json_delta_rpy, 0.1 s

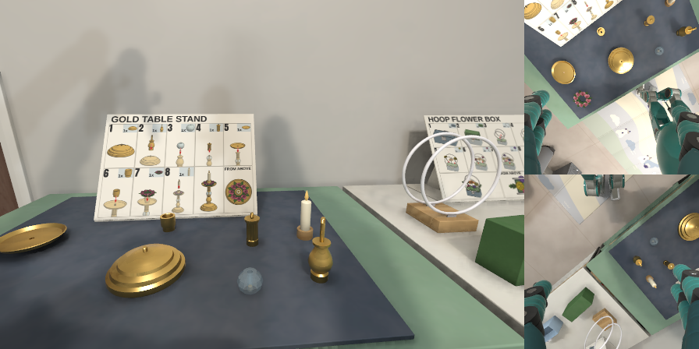R 439 29 487, 0 0 -100, 0 100 0, 126, tips 0 -75 146, 12 74 147, -12 74 147. L 393 464 500, 0 0 -100, 0 -100 0, 126, tips 0 75 145, 12 -74 147, -12 -74 147. Base. Camera 188 47 293, 82 50 -26, 52 -85 0

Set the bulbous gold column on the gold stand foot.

{"base": {"forward": 11.8, "left": -9.5, "turn_left": 0.9}}
